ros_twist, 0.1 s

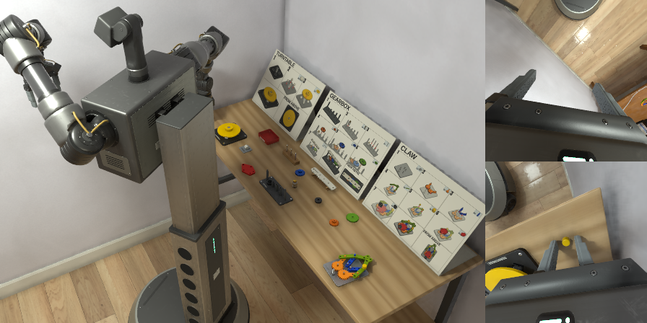R 282 -685 21, 0 0 -100, 75 -66 0, 32. L 538 -13 460, 0 0 -100, 0 100 0, 110. Base. Camera -893 1020 1449, 38 -67 -64, -88 -48 -2

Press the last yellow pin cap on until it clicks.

right_twist: {linear: {x: 0.000, y: 0.000, z: 0.000}, angular: {x: 0.00, y: 0.00, z: 0.00}}
right_gripper: {position: 0.032}
left_twist: {linear: {x: 0.000, y: 0.000, z: 0.000}, angular: {x: 0.00, y: 0.00, z: 0.00}}
left_gripper: {position: 0.110}
cmd_vel: {linear: {x: 0.000, y: 0.000}, angular: {z: 0.00}}
